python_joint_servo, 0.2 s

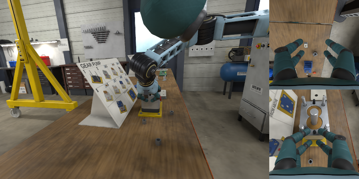R joints 93 6 -116 71 -106 102 52, 540 -150 96, 17 -69 -71, -97 -24 0, 18, tips 19 -17 131, 19 18 131, -19 13 131, -19 -13 131. L joints 119 81 -91 111 -75 115 -131, 380 377 310, 0 0 -100, -96 -27 0, 57, tips 18 37 131, 19 -36 131, -19 -37 131, -19 37 131. Torso joints 755. Base. Camera 341 387 294, 44 -86 -27, -90 -44 -5
right.servo_j([1.627, 0.096, -2.024, 1.242, -1.857, 1.785, 0.901])
right.gripper.move(0.018)
right.move_thumb(0.019, -0.017, 0.131)
right.move_index(0.019, 0.018, 0.131)
right.move_middle(-0.019, 0.013, 0.131)
right.move_ring(-0.019, -0.013, 0.131)
left.servo_j([2.084, 1.408, -1.581, 1.932, -1.304, 2.002, -2.284])
left.gripper.move(0.057)
left.move_thumb(0.018, 0.037, 0.131)
left.move_index(0.019, -0.036, 0.131)
left.move_middle(-0.019, -0.037, 0.131)
left.move_ring(-0.019, 0.037, 0.131)
torso.move(0.755)
base.move(0.000, 0.000, 0.000)

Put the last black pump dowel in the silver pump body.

right.gripper.move(0.016)
right.move_thumb(0.019, -0.016, 0.131)
right.move_index(0.019, 0.015, 0.131)
right.move_middle(-0.019, 0.015, 0.131)
right.move_ring(-0.019, -0.015, 0.131)
left.gripper.move(0.058)
left.move_index(0.019, -0.037, 0.131)
